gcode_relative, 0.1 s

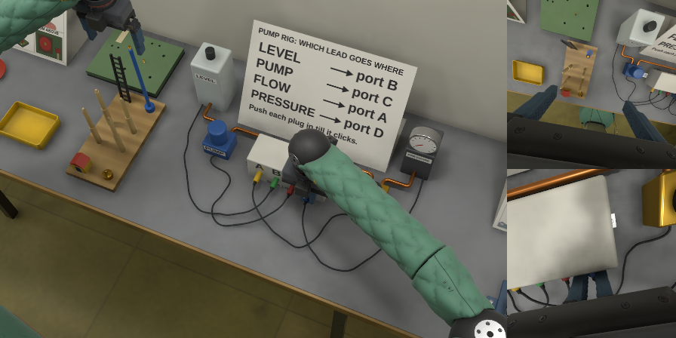R 733 -198 45, -1 0 -100, -1 -100 0, 13. L 782 266 354, 0 0 -100, 0 -100 0, 110. Camera 55 -444 1411, 44 25 -86, 40 -92 -6

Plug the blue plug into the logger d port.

T1 G91 G1 X0.6 Y-0.1 Z0.1 A0.0 B0.0 C0.0 S0.0
